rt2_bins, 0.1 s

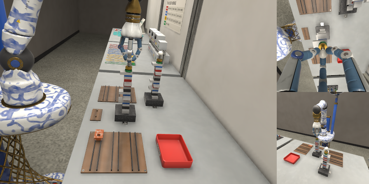R 487 67 299, 0 0 -100, 82 -57 0, 18, tips 0 -17 146, 15 8 146, -15 9 146. Base. Camera 441 -706 513, 12 89 -43, 99 -8 10

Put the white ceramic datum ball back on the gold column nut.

0 128 128 126 128 128 128 219 128 121 131 136 133 132 120 133 132 128 128 128
